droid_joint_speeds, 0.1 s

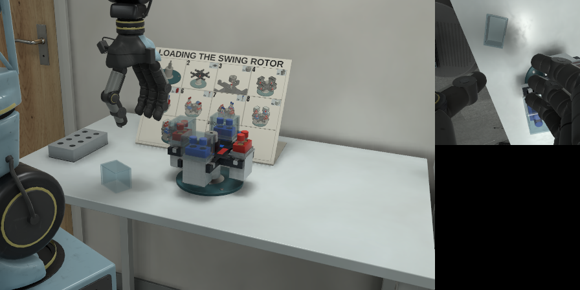R joints -7 -7 15 127 1 58 18, 442 158 191, 3 0 -100, 100 6 3, 56, tips 0 -41 176, 30 39 178, 0 39 178, -30 39 178. Torso joints 322. Base. Camera -213 -663 514, 70 61 -36, 67 -74 3

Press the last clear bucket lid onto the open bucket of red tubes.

[-0.10, 0.05, 0.21, 0.24, -0.01, -0.33, 0.61, 0.62, 0.000, 0.000, 0.000, 0.000, 0.000, 0.000, 0.000, 0.000, 0.000, 0.000, 0.000, 0.000, 0.000, 0.000, 0.000, 0.00]
